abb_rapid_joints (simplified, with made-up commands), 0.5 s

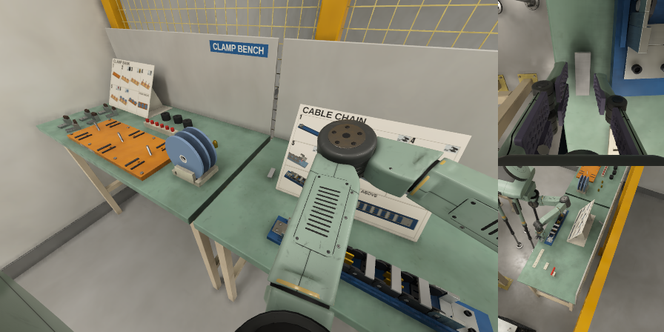R joints -5 108 80 125 69 88 -22, 411 -331 41, 0 1 -100, 99 -15 0, 28. Torso joints 612. Base. Head 25 40. Camera 233 36 491, 69 32 -64, 42 -91 0
MoveAbsJ [-4.6,107.9,79.8,124.5,69.4,88.3,-22.3], v10, fine, tool0;
g_MoveTo 28.4;
Set_torso [611.8];
Set_base [0.0,0.0,0.0];
Set_head [25.0,40.0];

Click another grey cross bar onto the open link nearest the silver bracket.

MoveAbsJ [-5.2,107.4,80.7,125.4,70.8,87.3,-22.8], v20, fine, tool0;
Set_base [0.0,-0.1,0.0];
